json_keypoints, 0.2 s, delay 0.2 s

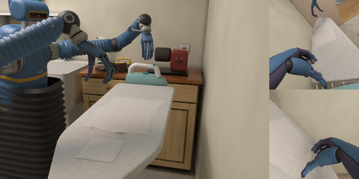R 661 -428 1062, -1 0 -100, 100 -1 -1, 70, tips 15 -1 143, 23 83 142, 6 84 142, -10 85 137. L 747 170 1065, -1 1 -100, -41 91 1, 70, tips 15 2 142, 23 -84 142, 6 -84 142, -11 -85 137. Camera 1007 -1290 1294, -21 94 -29, 98 22 2
{"right": {"points": [662.7, -428.2, 1181.6, 616.4, -427.4, 1062.1, 706.3, -428.2, 1061.1], "thumb": [14.9, -1.1, 142.7], "index": [22.9, 83.4, 141.9], "middle": [5.9, 84.3, 141.8], "ring": [-10.4, 84.8, 137.4]}, "left": {"points": [748.5, 169.0, 1185.4, 728.9, 211.3, 1066.0, 765.7, 128.8, 1064.8], "thumb": [14.9, 1.5, 142.4], "index": [23.3, -83.5, 142.2], "middle": [6.1, -84.1, 142.3], "ring": [-10.6, -84.6, 137.2]}}

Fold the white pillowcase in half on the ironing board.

{"right": {"points": [688.2, -443.1, 1155.0, 642.1, -442.3, 1035.3, 732.5, -443.1, 1034.7], "thumb": [14.3, -1.6, 142.5], "index": [22.9, 83.5, 141.9], "middle": [5.9, 84.5, 141.8], "ring": [-10.4, 84.7, 137.4]}, "left": {"points": [753.2, 107.5, 1178.3, 722.2, 141.8, 1058.7, 781.7, 73.7, 1057.9], "thumb": [14.8, 2.0, 142.6], "middle": [6.1, -84.2, 142.3], "ring": [-10.6, -84.8, 137.2]}}
